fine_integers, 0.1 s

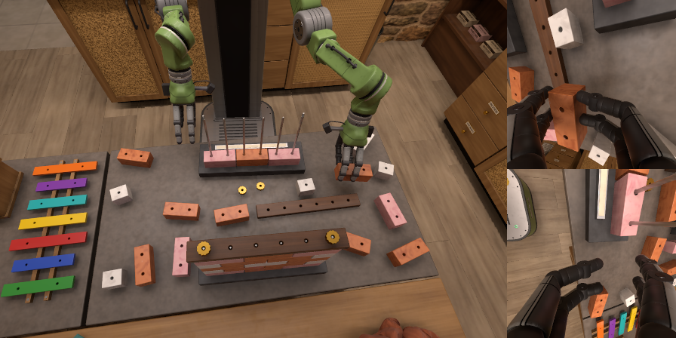R 471 -152 112, 32 -4 -95, 95 5 32, 49, tips 19 9 136, 18 73 147, -18 74 146, -18 9 133. L 600 325 69, 34 -4 -94, -93 11 -34, 35, tips 18 -13 133, 18 -64 147, -18 -62 147, -18 -10 132. Base. Camera 995 10 782, -48 5 -88, 5 100 2
47118,-15163,11156,19740,20710,2815,4865,1870,881,13636,1842,7346,14700,-1842,7372,14647,-1842,850,13271,59959,32453,6947,-19210,21571,-3859,3471,1848,-1340,13250,1842,-6411,14676,-1842,-6231,14718,-1842,-959,13204,0,0,0

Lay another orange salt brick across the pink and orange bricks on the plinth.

47118,-15155,11180,19740,20707,2824,4852,1871,797,13727,1842,7335,14731,-1842,7382,14640,-1842,836,13273,59926,32432,7164,-19213,21576,-3840,1995,1793,-2454,12228,1842,-4800,14958,-1842,-4794,14921,-1842,-1656,12678,-7,5,-1
